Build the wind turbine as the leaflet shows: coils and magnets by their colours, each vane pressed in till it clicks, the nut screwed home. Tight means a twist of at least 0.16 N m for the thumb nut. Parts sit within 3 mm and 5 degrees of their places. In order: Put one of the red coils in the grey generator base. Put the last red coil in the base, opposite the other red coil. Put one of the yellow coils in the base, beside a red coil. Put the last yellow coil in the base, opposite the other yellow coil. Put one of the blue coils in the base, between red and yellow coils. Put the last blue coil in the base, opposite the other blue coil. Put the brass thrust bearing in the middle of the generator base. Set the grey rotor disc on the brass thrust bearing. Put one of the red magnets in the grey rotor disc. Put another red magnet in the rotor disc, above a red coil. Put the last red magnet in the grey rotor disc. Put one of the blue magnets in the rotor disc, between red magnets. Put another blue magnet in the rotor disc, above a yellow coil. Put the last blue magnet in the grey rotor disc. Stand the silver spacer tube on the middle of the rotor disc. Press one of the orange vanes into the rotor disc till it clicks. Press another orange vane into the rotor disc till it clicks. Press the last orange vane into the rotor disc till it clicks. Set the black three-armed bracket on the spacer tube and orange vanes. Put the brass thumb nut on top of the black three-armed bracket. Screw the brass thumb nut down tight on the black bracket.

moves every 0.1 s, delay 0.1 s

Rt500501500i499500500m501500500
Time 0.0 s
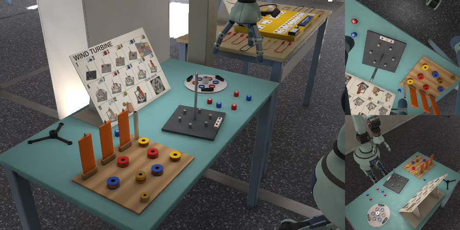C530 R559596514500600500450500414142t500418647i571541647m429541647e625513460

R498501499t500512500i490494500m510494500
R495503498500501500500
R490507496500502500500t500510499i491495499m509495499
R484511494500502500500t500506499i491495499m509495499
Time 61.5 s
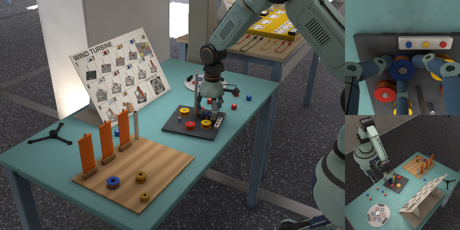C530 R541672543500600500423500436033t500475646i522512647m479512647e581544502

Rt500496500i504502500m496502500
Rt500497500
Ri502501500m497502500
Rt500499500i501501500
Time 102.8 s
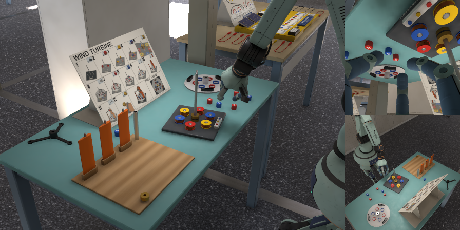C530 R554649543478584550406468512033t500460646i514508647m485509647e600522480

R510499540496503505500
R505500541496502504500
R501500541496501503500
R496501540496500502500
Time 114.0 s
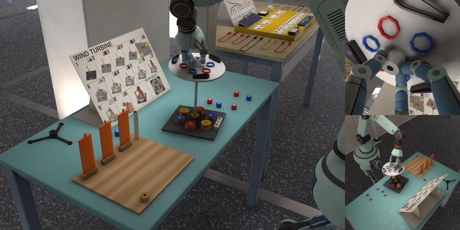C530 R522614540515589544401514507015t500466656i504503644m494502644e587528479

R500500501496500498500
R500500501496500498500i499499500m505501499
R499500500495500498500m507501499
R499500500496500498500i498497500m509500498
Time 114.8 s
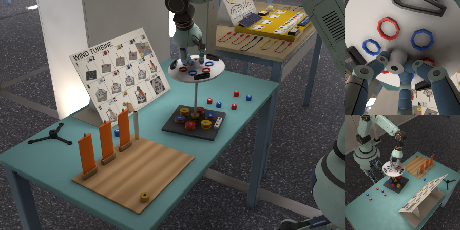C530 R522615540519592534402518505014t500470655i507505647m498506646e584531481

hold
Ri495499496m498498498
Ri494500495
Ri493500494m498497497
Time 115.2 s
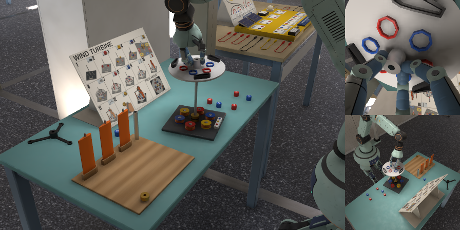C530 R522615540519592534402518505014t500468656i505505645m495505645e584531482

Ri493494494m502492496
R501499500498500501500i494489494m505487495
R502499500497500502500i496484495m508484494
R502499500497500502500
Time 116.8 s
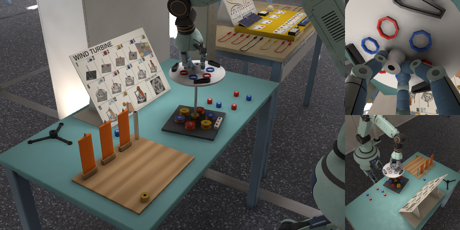C530 R522619539517594530401516505014t500468656i505504645m496505645e584531482

R500499500i493495495m500491497
Ri495491495m503487495
Ri497487496m507484494
hold
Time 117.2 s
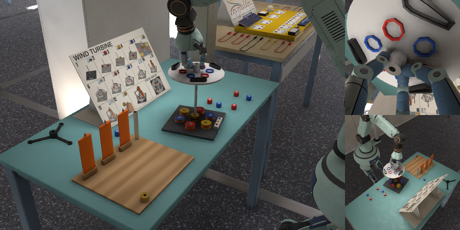C530 R522619539517594530401516505014t500470655i502506643m492505645e584531482

hold
R501499499i501498500m503498498
Ri502497500m505498496
R501499499i502496500m507496495
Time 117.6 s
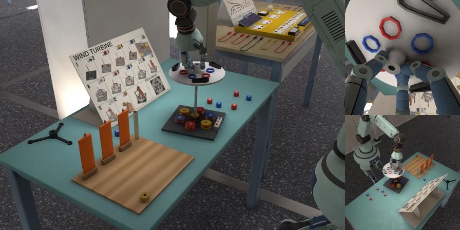C530 R522619539517594530401516505014t500469656i504505645m495505646e585531482

R501499500i501492498m507491493
R501500500i499488497m506487493
R500501500i497485495m505483492
R500502500
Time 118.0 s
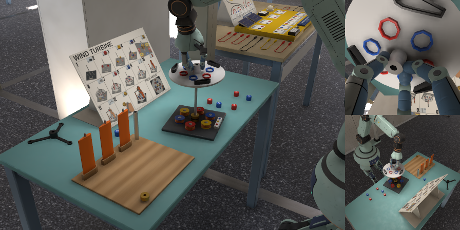C530 R523619539517594530401516505014t500470655i506505646m497506644e585531482

hold
R501502500i497499498m499497500
Ri495498497m498496501
R501503500i493497496m498493501
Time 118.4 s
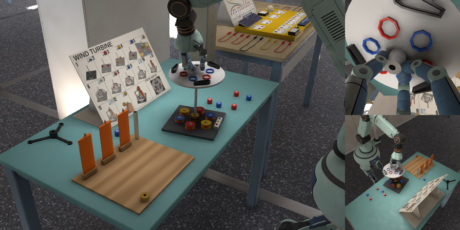C530 R523620539517594530401516505014t500469656i506505645m496506645e584531482

R500504500i493493495m499488499
R500505500i493489494m501484496
R500505500i495486494m505481492
R500504500
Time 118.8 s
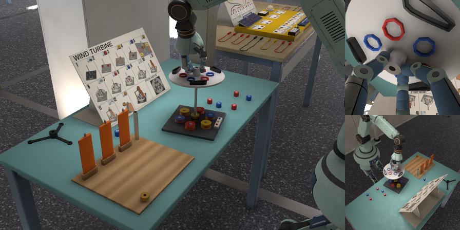C530 R523622539517594530401516505014t500469656i502505644m492504647e584532483

R501505500i503497501m506498496
R502506500i505497501m509499494
R501506500i506496500m510498493
R500505500i504492499m510493492
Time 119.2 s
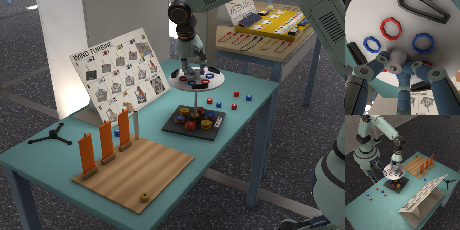C530 R523625539517594530401516505014t500470655i506505646m496507645e583532483

R500505500i501489497m508488492
R500504499i496487495m505484493
hold
hold
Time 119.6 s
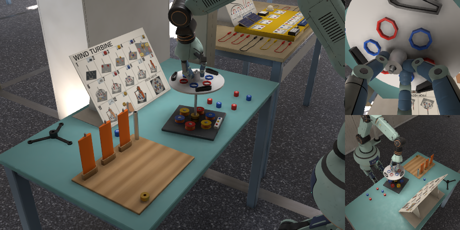C530 R523627540516594530401516504014t500469656i509503646m499505643e583533483

Ri491499497m495495502
Ri487498495m492492503
Ri484497493m490489503
R499501500i486493492m494486500
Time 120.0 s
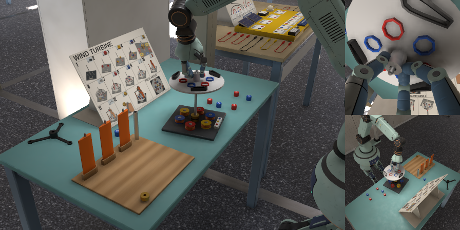C530 R523627539517594530401516505014t500470655i503506645m493506647e583533483

R499503501501500500500i490490492m501483495
R500504502502500500500i497487494m508483492
R500505502503500500500
R501506502503500500500
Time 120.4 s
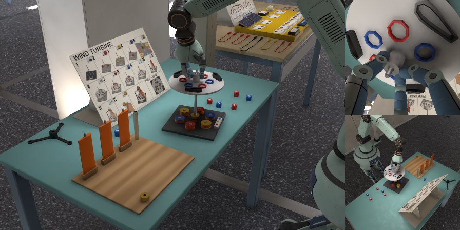C530 R522628539517593532401516505016t500468656i498503643m488503648e582533483

R501506502503499499500i510498502m507486493
R501506502503499499500i514498503
R501506501503500500500i517496504m505486494
R501505501503500500500t500517496i512496502m502485495
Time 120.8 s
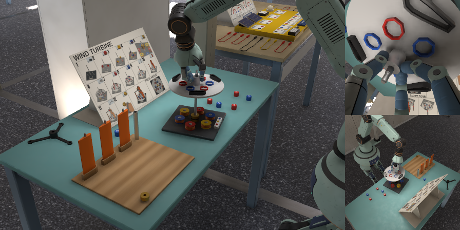C530 R522631539517592536401516505017t500468656i509502645m492503647e581534483

R501505500503500500500i500500501m501484495
R501506500503500500500i491502498m500484495
R500506501503500500500
R500505501503500499500
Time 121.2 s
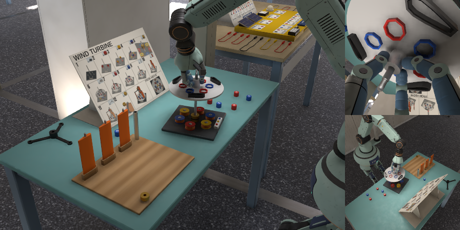C530 R522634539517590539401516507018t500469655i510501646m491504648e581534482

R500505501503499499500
R500506501503499500500
R501506501503500500500
R500505501503500500500i494500499
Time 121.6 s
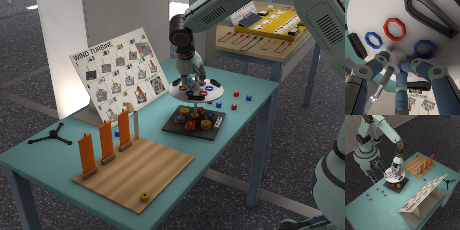C530 R522636539517589543402516507017t500469655i508502645m490504648e579535482

R500505501503500500500i491501498
R501506501503500500500i488500496
R501506501503500500500i488498495m503484494
R501504501i496497498
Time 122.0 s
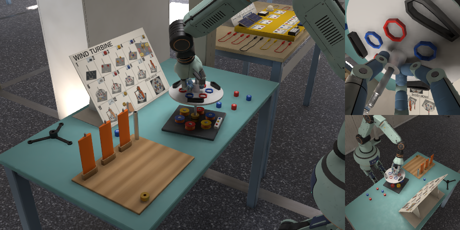C530 R522639539518587546402516508016t500469655i502505645m489504648e578536482

R500502502502499500500i501497499
hold
R501501502
hold
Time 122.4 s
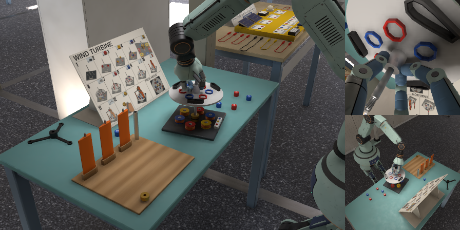C530 R522639539517586548402516508016t500469655i502505644m489503648e577536481

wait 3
R500502502
R500504502
R501506502
R501506502
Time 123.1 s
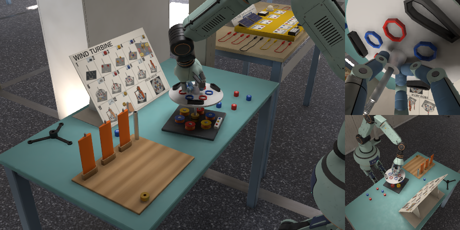C530 R522641539517586548402516508016t500469655i503504644m489503648e577536482

R501506503
R501505503i501497500
R501505502i501496499
R501506502i502494499
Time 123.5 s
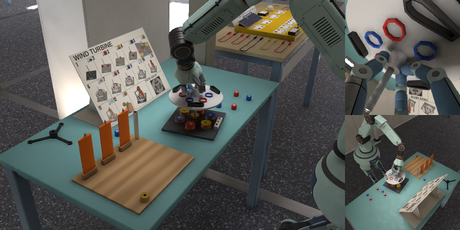C530 R522643539517586548402516508016t500469655i503504645m490503648e576537482

R501507502i502492498
R501506502i502490498
R501506502i502489498m502485495
R501506502
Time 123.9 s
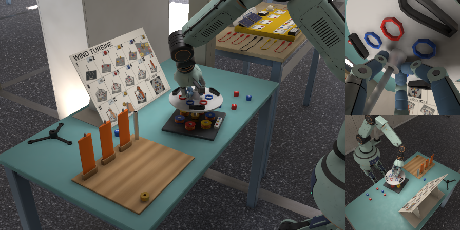C530 R522645539517586548402516508016t500468655i505503644m491503647e575538483

R502506502
R502505502
R502505502i498499499
R502506502i497499499
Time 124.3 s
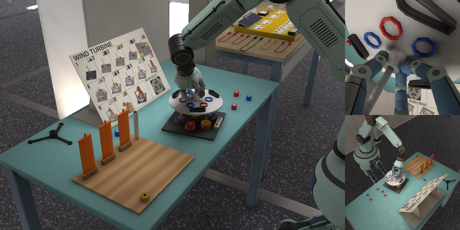C530 R522648539517586548401515508016t500468655i505503645m491502647e574539483

R502507502i496498498
R501506502i496496498
R501506502i495494497m502485494
R501506502i495493497m503485494
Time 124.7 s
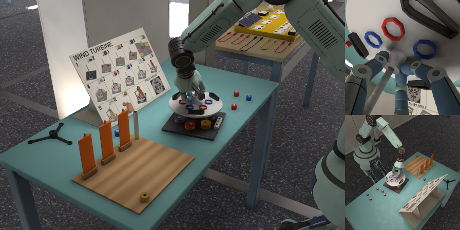C530 R522650539517586548402516508016t500468655i504504645m490503648e573540483

R501506502
R501506502
R501506502
R501506502
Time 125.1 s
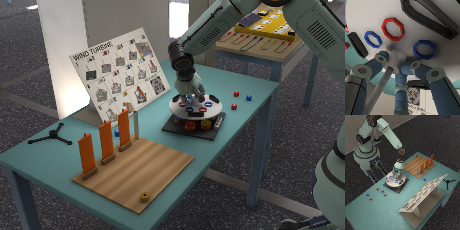C530 R522653539517586548402516508016t500468655i503504645m490503647e572542484

R501506502
R501506502
R501506502
R501506502
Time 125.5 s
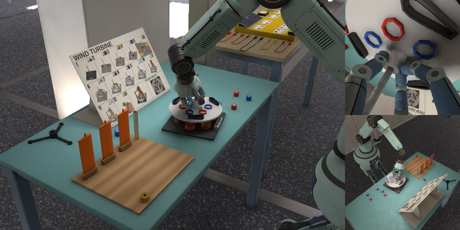C530 R522656539517586548402516508016t500468655i503504645m490503647e571543484

R501505502
R501505502
R501506502
R501506502
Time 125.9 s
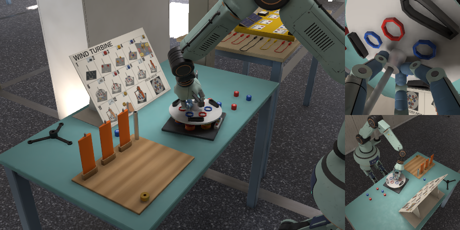C530 R522658539517586548402516508016t500468655i503504645m490503647e570544485

R501506502
R501506502
R501506502
R502505502
